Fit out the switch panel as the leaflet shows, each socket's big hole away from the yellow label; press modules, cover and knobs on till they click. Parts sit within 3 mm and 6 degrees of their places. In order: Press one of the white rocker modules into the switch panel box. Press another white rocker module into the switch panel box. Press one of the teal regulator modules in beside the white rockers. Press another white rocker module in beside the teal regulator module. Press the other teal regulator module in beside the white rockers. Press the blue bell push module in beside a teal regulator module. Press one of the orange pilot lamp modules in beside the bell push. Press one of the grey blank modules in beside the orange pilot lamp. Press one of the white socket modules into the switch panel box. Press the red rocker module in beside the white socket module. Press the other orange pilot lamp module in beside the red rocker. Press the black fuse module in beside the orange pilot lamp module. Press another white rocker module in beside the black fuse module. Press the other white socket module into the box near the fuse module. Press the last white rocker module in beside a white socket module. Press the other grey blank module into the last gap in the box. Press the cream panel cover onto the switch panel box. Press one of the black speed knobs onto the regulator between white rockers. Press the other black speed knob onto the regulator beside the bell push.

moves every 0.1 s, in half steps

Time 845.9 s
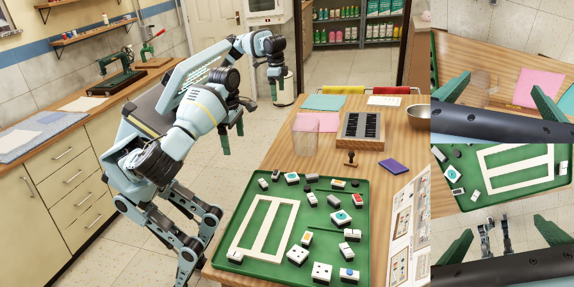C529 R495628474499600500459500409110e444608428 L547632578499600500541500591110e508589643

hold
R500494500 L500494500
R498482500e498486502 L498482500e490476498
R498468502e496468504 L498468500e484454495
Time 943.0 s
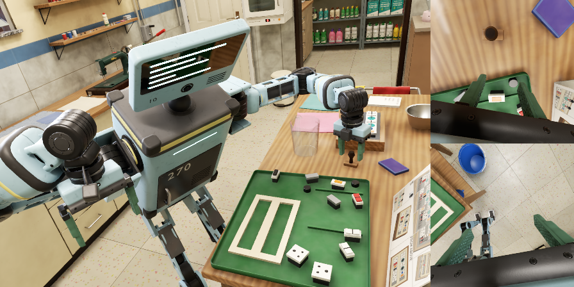C529 R427609373500600501422500438110e359590381 L593666490500600501563500422058e573617566

L435502415500518502500
L437502415500518500500
L437508415498518500500e525504425
L437516417498518500500e521504425
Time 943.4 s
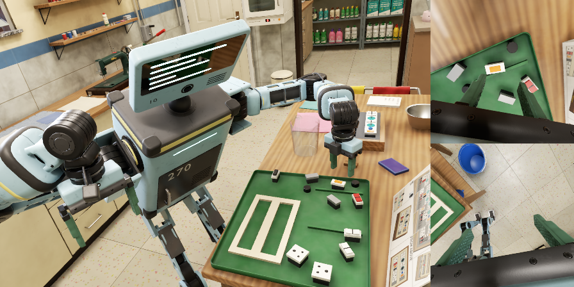C529 R427609373499600501422500438110e360590381 L579668472500600500552500415058e579619551

L445522428500518500500e515514425
L452528440500516502500e510514438
L466528455498512502500e506512454
L475522467498508500500
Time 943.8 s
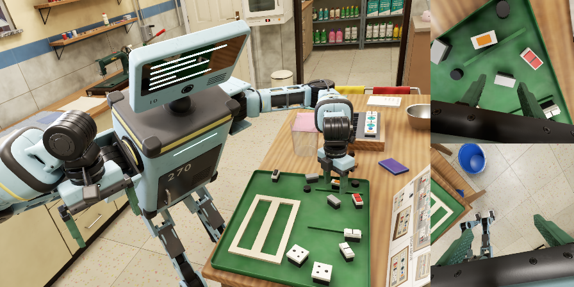C529 R427609373499600501422500438110e360590381 L570673460500600500543500410058e582621537

L485514477
L490510488500502500500
L496504494500502500500
hold
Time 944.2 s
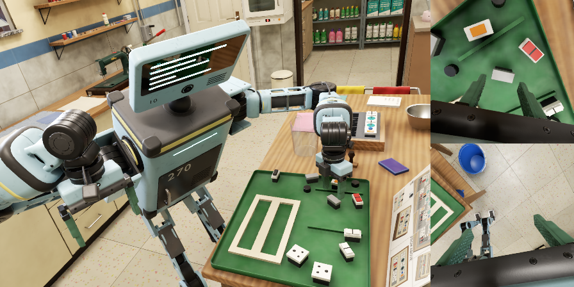C529 R427609373500600501422500438110e360590381 L568675458500600500541500409058e582623533

hold
L502516500
L504532500500500498500
L502536500
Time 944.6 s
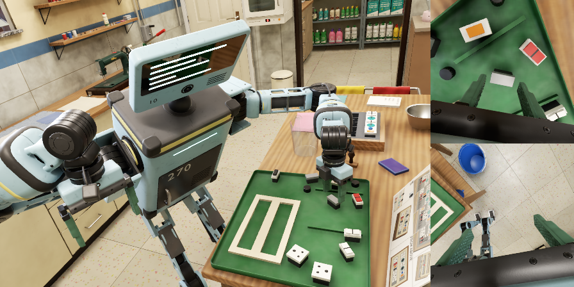C529 R427609373500600501422500438110e360590381 L569679458501600500541500409058e582624533

L500530500
L500522500
L500514502
hold
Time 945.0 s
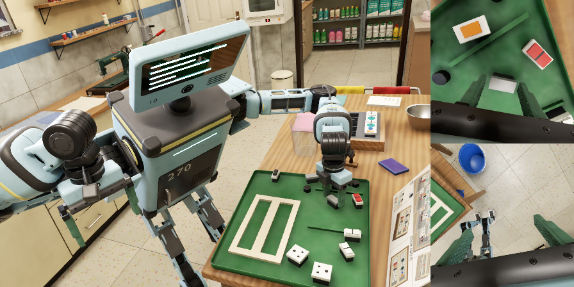C529 R427609373500600501422500438110e360590381 L569683458501600500541500409058e581626533

hold
L500500498500500500460
L500500498500500500460
L500500500500500500460
L500500500500500500460
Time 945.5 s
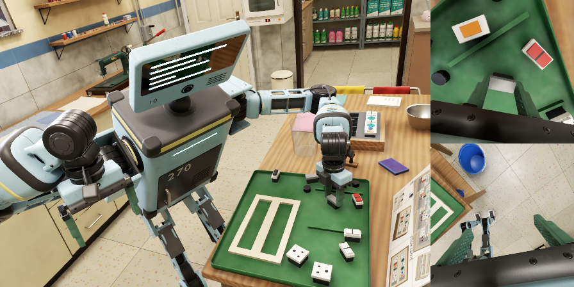C529 R427609373500600501422500438110e360590381 L569683457501600500541500409044e581626533

L500500500500500500490
L500500500500500500490
L500500500500500500490
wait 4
L500476500
L500452502
L506428506500494500500
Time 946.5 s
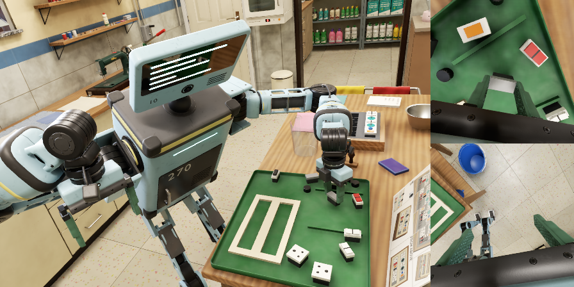C529 R427609373500600501422500438110e360590381 L569678458501600500541500409044e582624533

L511418516500490500500
L530424539500486500500
L548444562500482500500e492472562
L561468579500480502500e487480582
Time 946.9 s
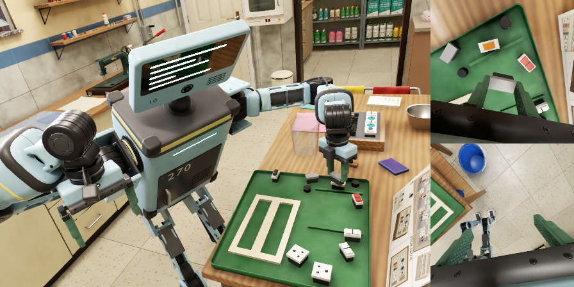C529 R427609373500600501422500438110e359590381 L575663465501600500550499413044e581619542

L565486585502480502500e481486585
L565498587502480500500
L567496585500480498500
L567504587502480500500
